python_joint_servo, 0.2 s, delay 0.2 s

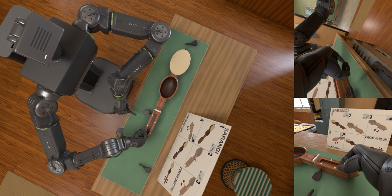R joints 36 52 -34 123 57 -62 65, 500 -129 132, 0 62 -79, 100 0 0, 0, tips 13 31 105, 14 46 105, 5 37 62, -8 34 55, -18 33 50. L joints 79 24 -91 132 43 -65 16, 364 -77 104, 46 0 -89, 1 100 0, 16, tips 12 -19 105, 13 -58 105, 6 -38 55, -8 -35 48, -18 -35 44. Torso joints 656. Base. Camera 490 -42 1095, -5 7 -100, 89 46 -1
right.servo_j([0.622, 0.907, -0.597, 2.148, 0.998, -1.080, 1.129])
right.gripper.move(0.000)
right.move_thumb(0.013, 0.031, 0.105)
right.move_index(0.014, 0.046, 0.105)
right.move_middle(0.005, 0.037, 0.062)
right.move_ring(-0.008, 0.034, 0.055)
right.move_little(-0.018, 0.033, 0.050)
left.servo_j([1.377, 0.415, -1.585, 2.309, 0.746, -1.136, 0.280])
left.gripper.move(0.016)
left.move_thumb(0.012, -0.019, 0.105)
left.move_index(0.013, -0.058, 0.105)
left.move_middle(0.006, -0.038, 0.055)
left.move_ring(-0.008, -0.035, 0.048)
left.move_little(-0.018, -0.035, 0.044)
torso.move(0.656)
base.move(0.000, 0.000, 0.000)

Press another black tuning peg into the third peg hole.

right.servo_j([0.625, 0.903, -0.600, 2.150, 0.993, -1.086, 1.132])
right.move_thumb(0.013, 0.031, 0.104)
right.move_index(0.014, 0.047, 0.105)
right.move_middle(0.005, 0.037, 0.063)
right.move_ring(-0.008, 0.034, 0.056)
right.move_little(-0.017, 0.033, 0.050)
left.servo_j([1.376, 0.421, -1.585, 2.313, 0.746, -1.133, 0.280])
left.gripper.move(0.001)
left.move_thumb(0.013, -0.026, 0.103)
left.move_index(0.014, -0.051, 0.104)
left.move_middle(0.006, -0.038, 0.054)
left.move_ring(-0.009, -0.035, 0.048)
base.move(0.007, -0.046, 0.016)
